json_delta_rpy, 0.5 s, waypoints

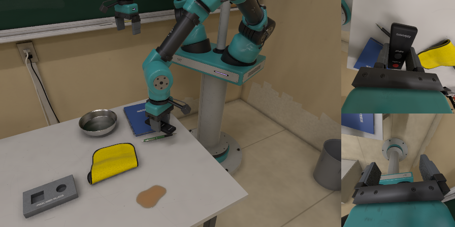R 508 -163 317, 0 0 -100, 0 -100 0, 94. L 692 193 78, 0 0 -100, 100 8 0, 41. Camera 1163 666 596, -61 -54 -58, -66 75 -1

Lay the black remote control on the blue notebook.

{"right": {"position": {"x": 0.1, "y": 0.0, "z": 0.0}}, "left": {"position": {"x": -50.8, "y": -120.4, "z": -4.2}, "rotation": {"roll": 0.1, "pitch": -0.1, "yaw": -25.8}, "grip": 0.34}}
